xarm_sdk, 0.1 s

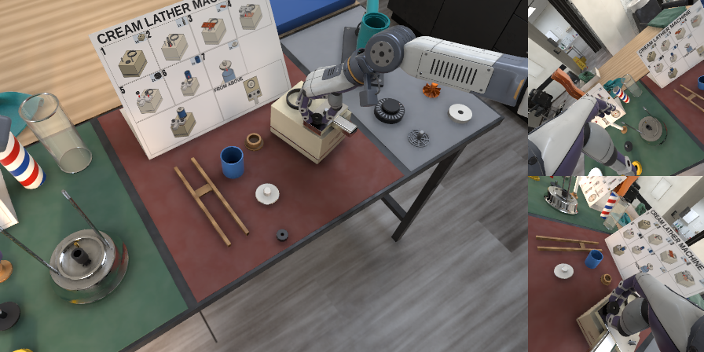R 649 -327 134, 0 0 -100, 75 66 0, 18, tips 14 30 124, 24 62 125, 6 63 126, -10 42 57, -22 42 51. L 564 233 409, 0 0 -100, -100 0 0, 96, tips 15 12 123, 21 -106 124, 4 -106 125, -13 -107 122, -28 -104 102. Camera 227 82 794, 45 -29 -84, -54 -84 0
right.set_servo_cartesian([649.3, -327.0, 133.5, 179.8, 0.1, 131.3])
right.set_gripper_position(156)
right.move_thumb(14.2, 30.0, 124.2)
right.move_index(23.9, 62.2, 124.9)
right.move_middle(6.0, 63.1, 126.1)
right.move_ring(-10.5, 42.3, 56.5)
right.move_little(-21.8, 41.9, 51.3)
left.set_servo_cartesian([563.9, 233.2, 408.6, 180.0, 0.0, -89.9])
left.set_gripper_position(850)
left.move_thumb(15.0, 12.0, 123.1)
left.move_index(21.1, -105.6, 124.2)
left.move_middle(4.0, -106.2, 125.3)
left.move_ring(-12.6, -106.9, 121.5)
left.move_little(-28.2, -104.4, 102.2)

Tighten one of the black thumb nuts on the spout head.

right.set_servo_cartesian([649.4, -327.2, 133.5, 180.0, 0.1, 130.0])
right.set_gripper_position(23)
right.move_thumb(15.0, 38.2, 122.1)
right.move_index(23.3, 59.4, 124.1)
right.move_middle(5.8, 57.1, 124.3)
right.move_ring(-10.2, 42.1, 56.5)
right.move_little(-21.5, 41.9, 51.5)
left.set_servo_cartesian([564.0, 233.3, 408.4, 180.0, -0.1, -89.9])
